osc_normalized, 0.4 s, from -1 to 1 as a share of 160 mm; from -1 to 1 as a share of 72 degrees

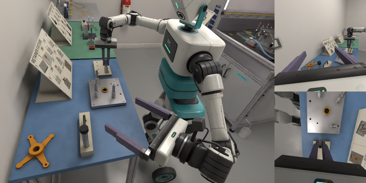R 465 -204 129, 1 0 -100, 100 5 1, 16. L 396 435 344, 73 -68 -7, -68 -73 2, 128. Base. Camera 446 761 709, -17 -75 -64, -99 13 11

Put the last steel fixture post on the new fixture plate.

[-0.083, 0.217, -0.008, -0.004, 0.004, 0.225, 0.99, 0.000, 0.000, 0.000, 0.000, 0.000, 0.000, -1.00, 0.000, 0.000, 0.000]
